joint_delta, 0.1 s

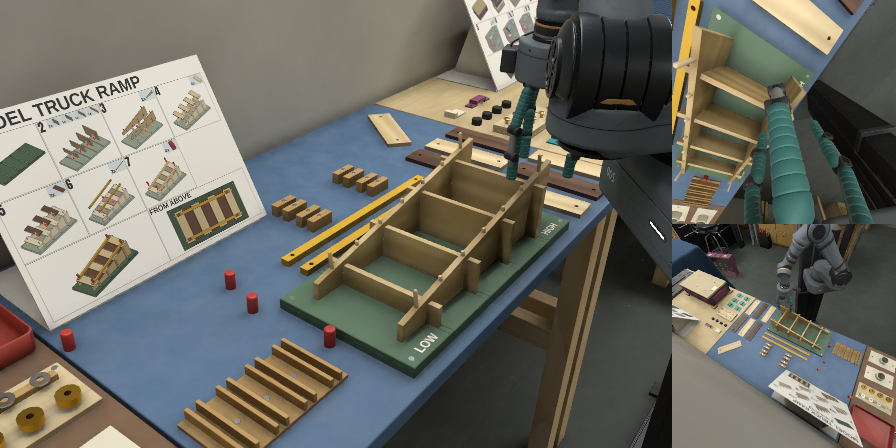R joints -14 113 30 120 -9 34 -51, 167 -279 121, 0 0 -100, -83 -56 0, 87. Torso joints 832. Base. Camera 487 691 572, -1 -87 -50, -100 1 0

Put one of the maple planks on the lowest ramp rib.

R546485516457492529549500 B500500500
